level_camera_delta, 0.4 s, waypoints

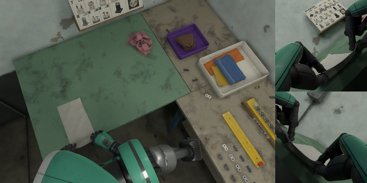R -254 1194 227, -62 69 37, -58 -73 37, 0, tips 15 38 126, 17 52 126, 7 44 67, -10 41 59, -22 41 54. L -349 1192 182, 7 69 72, -5 72 -69, 0, tips 14 -37 126, 17 -52 126, 7 -45 63, -10 -43 56, -22 -42 51. Base. Camera 2042, 0 92 39, 100 0 0

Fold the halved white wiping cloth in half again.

R488469524480499485500t500514496i501490497m500500499r500500500l501500500 L488468523477501493501t501484496i502511496m500500501r500500501l501501501 B500500500
